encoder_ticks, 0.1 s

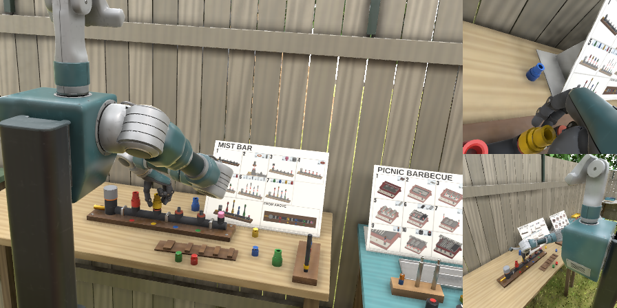R joints 53 20 -77 98 20 -106 107, 524 -16 88, 0 0 -100, 77 -64 0, 36, tips 15 21 124, 24 72 125, 6 72 126, -10 41 65, -22 40 59. Torso joints 820. Base. Camera -869 -568 745, 93 20 -30, 22 -97 5
2650,2271,1169,3162,2275,838,3260,36,15,21,124,24,72,125,6,72,126,-10,41,65,-22,40,59,820,0,0,2048

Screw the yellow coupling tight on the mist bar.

2678,2355,1121,3235,2289,1007,3097,36,14,21,124,24,71,125,6,72,126,-10,40,66,-21,39,60,820,0,0,2048
